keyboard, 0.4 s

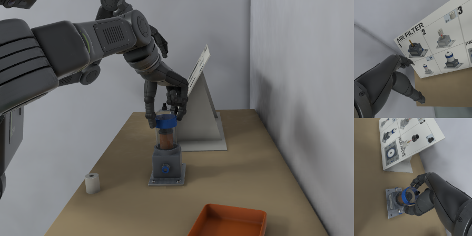R -37 215 802, 0 100 0, 66 0 75, 62, tips 15 9 125, 24 85 126, 6 85 126, -10 40 61, -22 40 55. L -105 118 1294, 0 100 0, -97 0 -23, 96, tips 15 12 123, 21 -106 124, 4 -106 125, -13 -107 122, -28 -104 102. Base. Camera 357, -1 26 97, 100 4 0

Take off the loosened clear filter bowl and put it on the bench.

R> e39 ring 0 0 3 little 0 0 1
